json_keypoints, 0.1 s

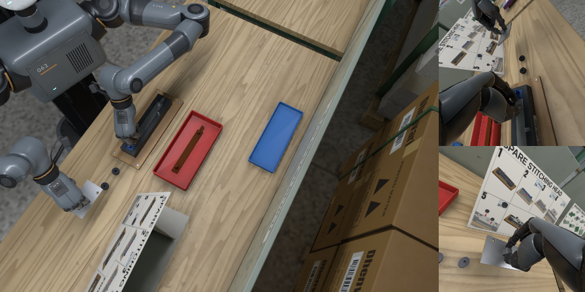R 506 -234 126, 0 0 -100, 100 -8 0, 2, tips 17 32 123, 24 56 125, 6 45 63, -14 43 56. L 418 13 78, 5 20 -98, -71 70 10, 9, tips 17 -34 123, 25 -60 125, 6 -59 125, -14 -43 56. Base. Camera 932 -127 1140, -25 28 -93, 69 72 3
{"right": {"points": [506.1, -233.9, 246.0, 495.2, -233.2, 126.0, 516.9, -234.8, 126.0], "thumb": [16.7, 32.1, 123.0], "index": [24.3, 55.8, 124.6], "middle": [5.6, 45.0, 63.1], "ring": [-13.5, 42.6, 56.1]}, "left": {"points": [411.1, -10.8, 195.0, 407.4, 23.0, 79.0, 427.7, 2.9, 76.0], "thumb": [17.5, -34.4, 123.3], "index": [24.7, -59.8, 124.7], "middle": [5.6, -59.3, 124.9], "ring": [-13.6, -42.9, 56.1]}, "base": [0.0, 0.0, 0.000]}

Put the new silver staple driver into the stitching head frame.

{"right": {"points": [505.4, -233.8, 247.4, 495.4, -233.1, 127.4, 515.4, -234.6, 127.4], "thumb": [20.3, 47.0, 118.1], "index": [23.3, 41.5, 118.6], "middle": [5.6, 45.0, 63.0]}, "left": {"points": [416.3, 8.3, 218.3, 407.3, 43.4, 102.3, 436.3, 17.8, 98.8], "thumb": [17.5, -28.9, 122.8], "index": [25.6, -65.1, 124.1], "middle": [5.6, -64.1, 123.8], "ring": [-13.6, -40.9, 61.1]}}
